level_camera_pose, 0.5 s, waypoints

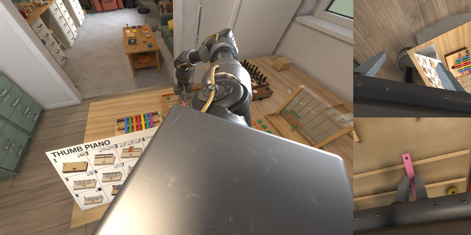R 40 662 676, 0 100 0, -96 0 -27, 13. L -568 220 59, 0 100 0, 41 0 91, 110. Head -66 52. Camera 1469, 0 79 62, 100 0 0
R510665419500600500404500473013 L358555265500600500541500591110 E500500

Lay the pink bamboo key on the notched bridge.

R509657418500600500405500468000 E501500
